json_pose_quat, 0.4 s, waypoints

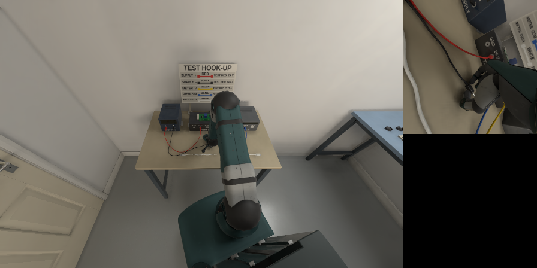R 572 -117 -1, 4 -28 -96, 99 14 0, 12, tips 17 28 106, 18 66 107, 7 44 74. Base. Head -20 50. Camera 13 147 840, 61 -22 -76, -34 -94 0
{"arm": {"position": [0.572, -0.117, -0.001], "rotation": [0.108, 0.650, 0.746, -0.095], "gripper": 0.012, "thumb": [0.017, 0.028, 0.106], "index": [0.018, 0.066, 0.107], "middle": [0.007, 0.044, 0.074]}, "base": [0.000, 0.000, 0.000], "head": [-0.348, 0.866]}

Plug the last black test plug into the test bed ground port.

{"arm": {"rotation": [0.108, 0.650, 0.746, -0.094], "gripper": 0.005, "thumb": [0.017, 0.033, 0.106], "index": [0.018, 0.061, 0.107]}}
